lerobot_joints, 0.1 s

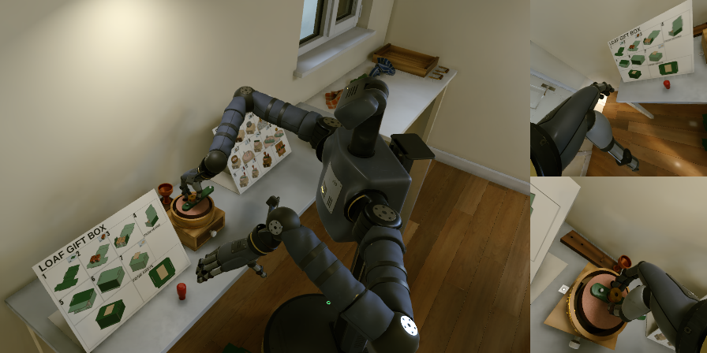R joints 100 42 -110 111 59 -92 118, 540 -224 962, -1 0 -100, 69 -72 -1, 31, tips 16 22 124, 24 68 126, 6 67 126, -10 42 56, -22 42 51. L joints 99 76 -72 126 83 -82 41, 455 285 1137, 0 0 -100, -98 18 0, 96, tips 15 28 114, 21 -121 114, 4 -122 115, -13 -122 112, -29 -118 91. Torso joints 700. Base. Camera 545 941 1954, -18 -77 -61, -98 17 7
{"right_j1.pos": 99.6, "right_j2.pos": 41.6, "right_j3.pos": -109.7, "right_j4.pos": 111.1, "right_j5.pos": 59.1, "right_j6.pos": -91.9, "right_j7.pos": 117.9, "right_grip.pos": 32, "right_thumb_x.pos": 15.6, "right_thumb_y.pos": 21.7, "right_thumb_z.pos": 124.5, "right_index_x.pos": 23.7, "right_index_y.pos": 68.2, "right_index_z.pos": 126.5, "right_middle_x.pos": 6.0, "right_middle_y.pos": 67.2, "right_middle_z.pos": 125.6, "right_ring_x.pos": -10.3, "right_ring_y.pos": 41.8, "right_ring_z.pos": 56.3, "right_little_x.pos": -22.0, "right_little_y.pos": 41.5, "right_little_z.pos": 51.2, "left_j1.pos": 98.7, "left_j2.pos": 75.8, "left_j3.pos": -72.0, "left_j4.pos": 126.0, "left_j5.pos": 83.3, "left_j6.pos": -81.7, "left_j7.pos": 40.7, "left_grip.pos": 100, "left_thumb_x.pos": 15.3, "left_thumb_y.pos": 27.6, "left_thumb_z.pos": 114.1, "left_index_x.pos": 20.7, "left_index_y.pos": -121.4, "left_index_z.pos": 114.2, "left_middle_x.pos": 4.2, "left_middle_y.pos": -121.7, "left_middle_z.pos": 115.4, "left_ring_x.pos": -12.8, "left_ring_y.pos": -121.7, "left_ring_z.pos": 111.9, "left_little_x.pos": -28.6, "left_little_y.pos": -118.0, "left_little_z.pos": 91.1, "t1.pos": 700.2, "forward.pos": 0.0, "left.pos": 0.0, "turn_left.pos": 0.0}

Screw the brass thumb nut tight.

{"right_j1.pos": 100.3, "right_j2.pos": 51.1, "right_j3.pos": -110.6, "right_j4.pos": 116.7, "right_j5.pos": 52.2, "right_j6.pos": -74.1, "right_j7.pos": 91.7, "right_grip.pos": 39, "right_thumb_x.pos": 14.6, "right_thumb_y.pos": 21.7, "right_thumb_z.pos": 124.5, "right_index_x.pos": 23.7, "right_index_y.pos": 73.2, "right_index_z.pos": 125.5, "right_middle_x.pos": 6.0, "right_middle_y.pos": 74.1, "right_middle_z.pos": 124.8, "right_ring_x.pos": -10.3, "right_ring_y.pos": 40.8, "right_ring_z.pos": 62.3, "right_little_x.pos": -21.9, "right_little_y.pos": 40.7, "right_little_z.pos": 54.0, "left_j1.pos": 98.7, "left_j2.pos": 75.8, "left_j3.pos": -72.0, "left_j4.pos": 126.0, "left_j5.pos": 83.3, "left_j6.pos": -81.7, "left_j7.pos": 40.7, "left_grip.pos": 100, "left_thumb_x.pos": 15.2, "left_thumb_y.pos": 27.4, "left_thumb_z.pos": 114.2, "left_index_x.pos": 21.0, "left_index_y.pos": -121.6, "left_index_z.pos": 114.1, "left_middle_x.pos": 4.2, "left_middle_y.pos": -121.6, "left_middle_z.pos": 115.4, "left_ring_x.pos": -12.9, "left_ring_y.pos": -121.9, "left_ring_z.pos": 111.8, "left_little_x.pos": -28.5, "left_little_y.pos": -118.1, "left_little_z.pos": 91.9, "t1.pos": 700.2, "forward.pos": 0.0, "left.pos": 0.0, "turn_left.pos": 0.0}
